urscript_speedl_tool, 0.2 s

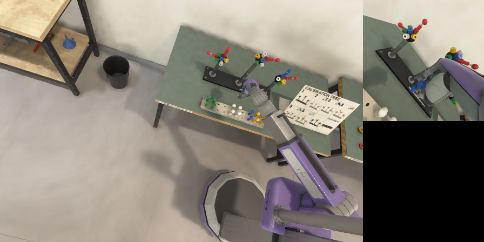R 611 1008 609, 20 96 18, 4 -19 98, 16, tips 15 32 121, 24 63 123, 5 63 122, -8 29 64, -17 31 56. Base. Camera 1960, 19 92 34, 98 -20 0

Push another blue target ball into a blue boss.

speedl(in_tool([0.155, 0.117, -0.093, -0.38, -0.27, -0.35]), a=5)
rq_move(251)
set_thumb([0.000, 0.000, 0.000])
set_index([0.000, 0.000, 0.000])
set_middle([0.000, 0.000, 0.000])
set_ring([0.000, 0.000, 0.000])
set_little([0.000, 0.000, 0.000])
set_base([0.000, 0.000, 0.00])
